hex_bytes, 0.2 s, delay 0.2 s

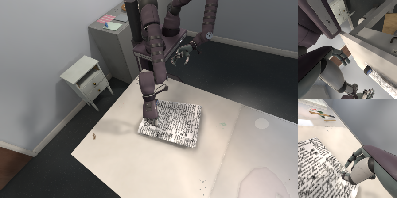R -52 733 364, 9 100 0, -4 0 -100, 1, tips 17 34 140, 15 66 140, 6 35 80, -9 32 70, -22 32 62. L 127 728 799, -37 14 -92, 86 -33 -40, 67, tips 15 -1 140, 24 -83 141, 6 -83 141, -9 -32 70, -22 -32 62. Camera 1754, -11 81 57, 99 13 0

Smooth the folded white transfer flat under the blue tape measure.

8B47EB80A80080F822FE380080080080080080080080080080080080080080080082987676B8097CC8496A8800800800800800800800800800800800800800800800
